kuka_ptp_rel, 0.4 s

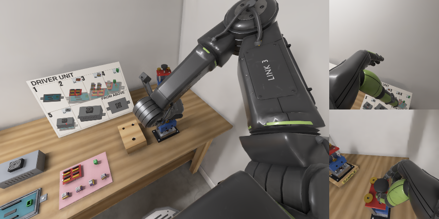R joints 122 28 -130 131 -106 101 27, 428 -234 204, 62 -9 -78, -14 -99 1, 19, tips 15 24 124, 14 71 125, 6 45 63, -10 43 56, -22 42 51. L joints 104 56 -33 126 66 -93 106, 398 194 607, 65 -64 -41, -76 -54 -37, 96, tips 15 12 123, 21 -106 124, 4 -106 125, -13 -107 122, -28 -104 102. Torso joints 471. Base. Head -29 45. Camera 93 -38 582, 62 -34 -71, -48 -88 0

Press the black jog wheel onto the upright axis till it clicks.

R: PTP_REL {A1 0.90, A2 0.43, A3 0.67, A4 0.44, A5 0.79, A6 0.32, A7 -0.43}
R: GRIP(4.3)
R: SET_thumb({thumb_x -0.2, thumb_y -4.6, thumb_z 2.5})
R: SET_index({index_x -0.9, index_y 4.4, index_z 3.2})
L: PTP_REL {A1 0.18, A2 0.10, A3 0.17, A4 0.20, A5 0.24, A6 -0.19, A7 0.12}
